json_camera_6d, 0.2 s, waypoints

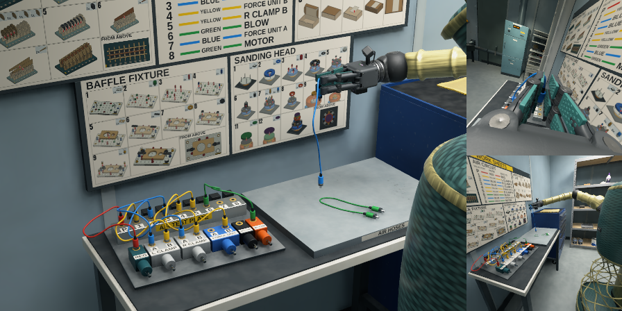R 242 -192 1801, -91 24 -35, -42 -36 83, 12. Base. Camera 931, -2 -91 -41
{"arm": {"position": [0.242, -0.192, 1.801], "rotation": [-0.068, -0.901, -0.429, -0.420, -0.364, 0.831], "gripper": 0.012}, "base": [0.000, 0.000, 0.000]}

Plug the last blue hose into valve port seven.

{"arm": {"position": [0.240, -0.190, 1.800], "rotation": [-0.069, -0.901, -0.429, -0.419, -0.365, 0.832], "gripper": 0.000}, "base": [0.000, 0.000, -0.001]}
